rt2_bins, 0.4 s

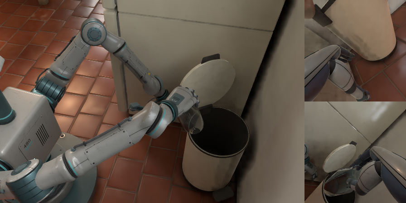R 605 187 590, 15 42 -90, 28 85 45, 32, tips 15 22 121, 22 67 123, 4 71 123, -13 63 119, -28 66 108. L 540 407 209, 0 0 -100, -100 -4 0, 93, tips 15 10 122, 21 -103 119, 4 -105 123, -13 -106 119, -28 -102 98. Camera 690 -392 1284, -20 62 -76, 95 30 0

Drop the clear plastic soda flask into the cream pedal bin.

0 171 161 82 128 109 103 208 128 127 129 128 129 128 128 128 128 128 128 128 128 128 128 128 128 128 128 128 128 0 128 128 128 128 128 128 128 128 128 128 128 128 128 128 128
